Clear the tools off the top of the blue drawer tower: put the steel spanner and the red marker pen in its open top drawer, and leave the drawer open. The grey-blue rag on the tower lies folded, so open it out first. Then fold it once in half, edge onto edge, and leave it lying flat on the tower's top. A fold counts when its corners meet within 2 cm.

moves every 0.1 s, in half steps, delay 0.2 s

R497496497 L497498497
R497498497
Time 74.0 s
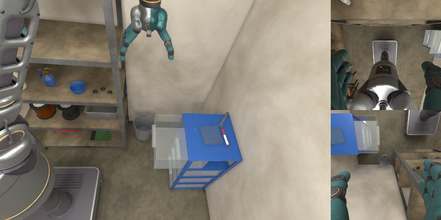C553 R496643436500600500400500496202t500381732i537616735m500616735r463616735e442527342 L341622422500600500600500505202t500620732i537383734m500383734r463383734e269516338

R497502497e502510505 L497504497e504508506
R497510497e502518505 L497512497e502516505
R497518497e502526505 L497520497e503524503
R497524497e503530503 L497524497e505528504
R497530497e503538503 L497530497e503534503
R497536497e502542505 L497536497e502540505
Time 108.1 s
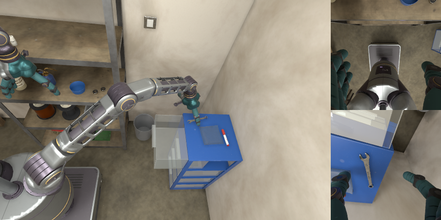C553 R587777453528595513466498594151t500382732i537664706m500561734r463664706e471665383 L341716422501600500600499505202t500620732i537383734m500383734r463383734e269610338

R526500479496502509500m500488489
R526508479498502506500m500489484
R530514476498502504500m500488480
R533524473m500489487
R532528475m500490493
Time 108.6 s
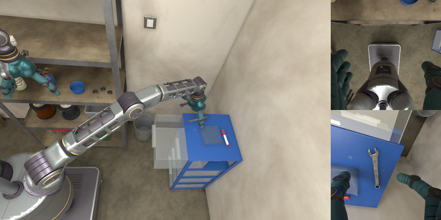C553 R595778447520598508468499595131t500382732i537664706m500541721r463664706e480680383 L341716422501600500600499505202t500620732i537383734m500383734r463383734e268610338

R520520484t500510502m500501500
Rt500529502i500494505m500491495r500494505
Rt500518500i500500501m500496500r500500501
Rt500515498i500501499m500496500r500501499
Rt500510498
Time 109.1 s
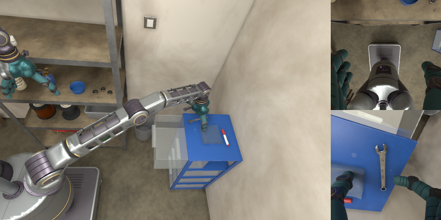C553 R600783444520598508468498595097t500402734i537661709m500527709r463661709e486691381 L341716422500600500600500505202t500620732i537383734m500383734r463383734e269610338

Rt500514499
Rt500517500
Rt500518500
R496486498t500517500
R496474498499498497500t500513500
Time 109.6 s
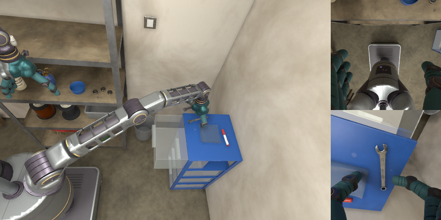C553 R600783444520598508469498595081t500418732i537664706m500527711r463664706e486690381 L341716422500600500600500505202t500620732i537383734m500383734r463383734e269610338

R497468497497498497500t500512500
R499476493t500512500
R504488491t500512500
R507496490t500512500
R504500491t500512493
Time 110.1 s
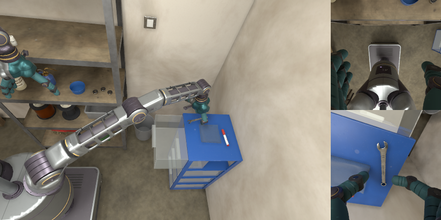C553 R601779443522597507468500595061t500438732i537664706m500527711r463664706e485688381 L341716422500600500600500505202t500620732i537383734m500383734r463383734e269610338

Rt500512487
R497496497t500509485
Rt500507485
Rt500510487
Rt500511492
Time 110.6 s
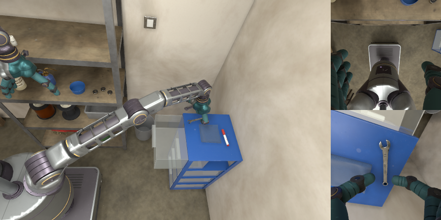C553 R602779442522597507468500595042t500457718i537664706m500527711r463664706e486690381 L341716422500600500600500505202t500620732i537383734m500383734r463383734e269610338

hold
Rt500506500
Rt500498502i500496504m500490496r500496504
Rt500502500i500501500m500499500r500501500
Rm500501501
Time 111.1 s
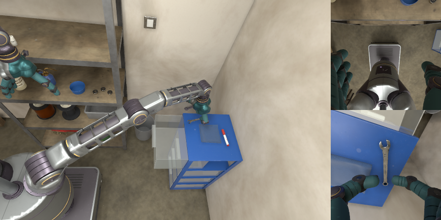C553 R602779442522597507468500595030t500469708i537664706m500527711r463664706e486691381 L341716422500600500600500505202t500620732i537383734m500383734r463383734e269610338

R493508497i500501499m500505502r500501499
R488530497i500501499r500501499
R488542497
R492536499i500503497r500503497
R494520498
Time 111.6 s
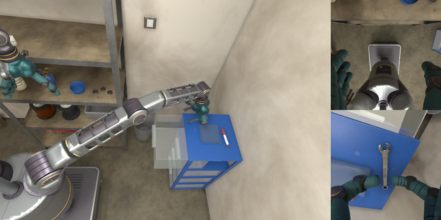C553 R601784442521597507468500595028t500470708i537662709m500527711r463662709e485690381 L341716422500600500600500505202t500620732i537383734m500383734r463383734e269610338

hold
Ri500504496r500504496
hold
hold
hold
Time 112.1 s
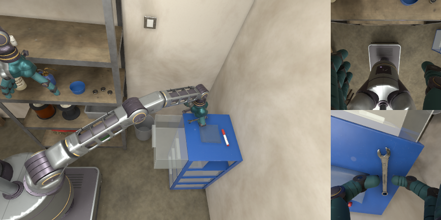C553 R600789442522597507468500595028t500470708i537661709m500527711r463661709e485689381 L341716422500600500600500505202t500620732i537383734m500383734r463383734e269610338

R497498497
R497498497
R496498498
R498498499
hold
R497498497t500505500i500503497m500495500r500503497
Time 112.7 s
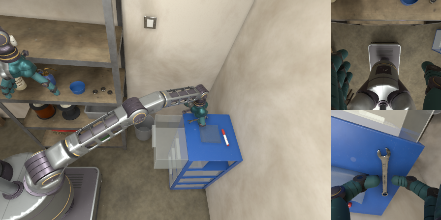C553 R600789442522597507468500595028t500470708i537661709m500527711r463661709e485689381 L341716422500600500600500505202t500620732i537383734m500383734r463383734e269610338

hold
Rm500495500
Rt500504500m500495500
Rm500495500
Rt500503500m500495500
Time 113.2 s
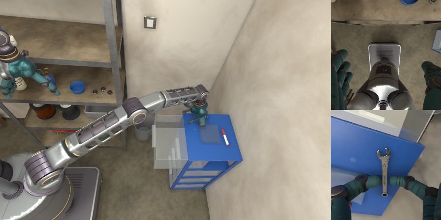C553 R600790442522597507468500595019t500475708i537660710m500522711r463660710e485689381 L341716422500600500600500505202t500620732i537383734m500383734r463383734e269610338

Rt500504500m500495500
Rt500504500m500495500
Rt500504500m500495500
Rt500504500m500495500
Rt500501500m500495500
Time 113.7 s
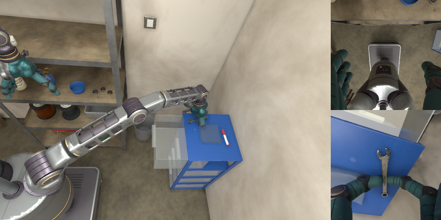C553 R600790442522597507468500595007t500479708i537660711m500514711r463660711e485689381 L341716422500600500600500505202t500620732i537383734m500383734r463383734e269610338

Rt500501498i500503497m500497497r500503497
R499498497t500503497i500499501m500494495r500499501
R499500497t500506496i500493506m500492494r500493506
Ri500490508r500490508
Ri500489509m500491495r500489509
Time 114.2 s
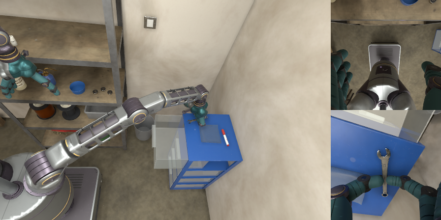C553 R600790442522597507468500595005t500480708i537658712m500513711r463658712e485689381 L341716422500600500600500505202t500620732i537383734m500383734r463383734e269610338

R496498498i500490507r500490507
hold
Ri500497502r500497502
hold
hold
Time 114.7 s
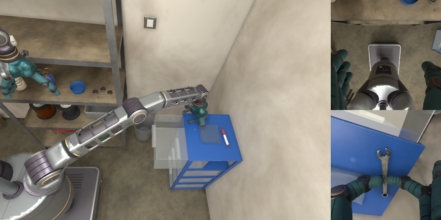C553 R600790442522597507468500595005t500480708i537640726m500513711r463640726e485690382 L341716422500600500600500505202t500620732i537383734m500383734r463383734e269610338

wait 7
R497486497
R495476496
R488458493
R477444488
R470432483
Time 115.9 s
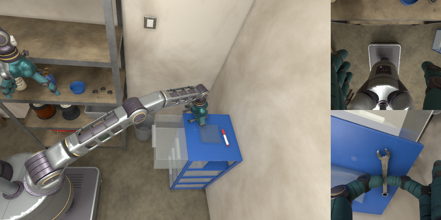C553 R600788442522597507468500595005t500480708i537639726m500513711r463640726e485688381 L341716422500600500600500505202t500620732i537383734m500383734r463383734e269610338

R467436480
R478458486
hold
hold
R499498497
